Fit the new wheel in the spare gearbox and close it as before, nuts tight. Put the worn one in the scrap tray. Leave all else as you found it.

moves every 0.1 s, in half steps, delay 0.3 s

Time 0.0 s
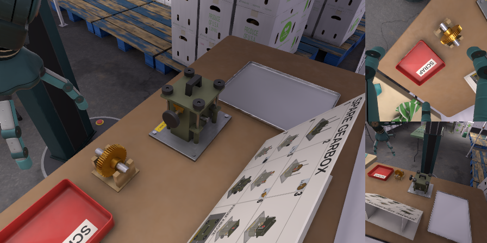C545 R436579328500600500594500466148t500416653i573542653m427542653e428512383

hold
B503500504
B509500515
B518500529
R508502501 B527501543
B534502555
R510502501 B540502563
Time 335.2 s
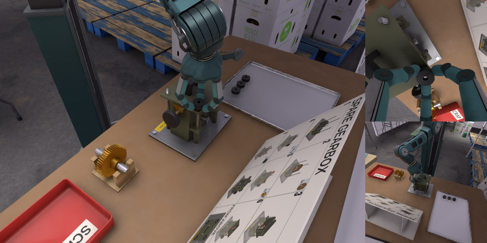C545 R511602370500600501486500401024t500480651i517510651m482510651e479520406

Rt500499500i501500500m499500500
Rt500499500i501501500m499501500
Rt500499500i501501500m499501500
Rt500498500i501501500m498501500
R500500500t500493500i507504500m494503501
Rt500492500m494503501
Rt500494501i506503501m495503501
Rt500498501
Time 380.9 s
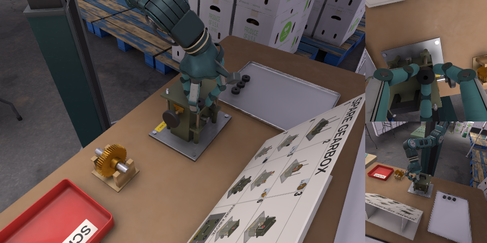C545 R510601370500600500402500480028t500478652i519511651m481511651e465542426

R500498500500448500500
R500500500500438500500t500524487m528484481
R502498500502440500500
R500498500502442500500
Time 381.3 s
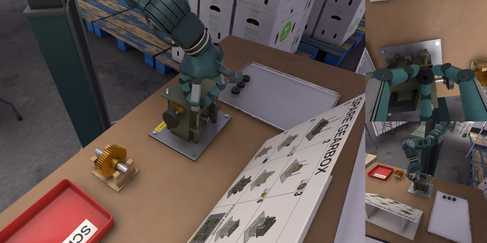C545 R510601370500600500408500461024t500479651i517510651m483510651e466540423

R500498500500446500500
R500498502500448500500
R500498502500450500500
R500498502500452500500
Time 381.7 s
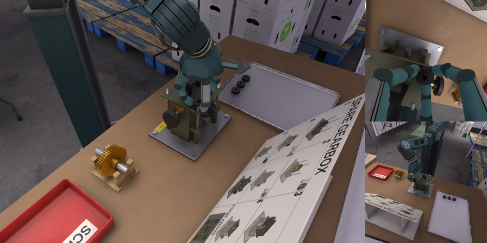C545 R510601369500600500434500425024t500479651i517510651m483510651e470533415

R500498500500454500500
R500500500500456502500
R500500502500458502500
R498500502500474500500
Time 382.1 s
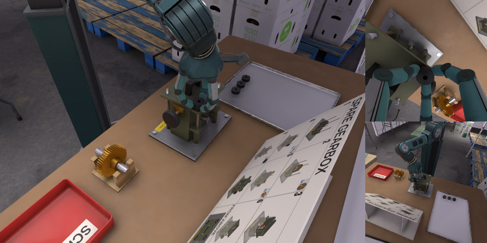C545 R511601370501600500466500406024t500479651i517510651m483510651e475526410

hold
hold
Rt500520490i477486486m523486486
Rt500508497i491494496m509494496
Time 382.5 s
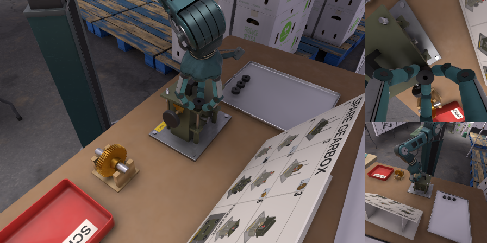C545 R511601370500600500485500401024t500479651i517510651m483510651e478522407

Rt500499500i500500501m500500501
Rt500499500i501500500m499500500
Rt500498499i501501499m499501499
Rt500498500i501501499m498501499
R500500500t500495500i504502500m495503500
Rt500494501i507504501m493504501
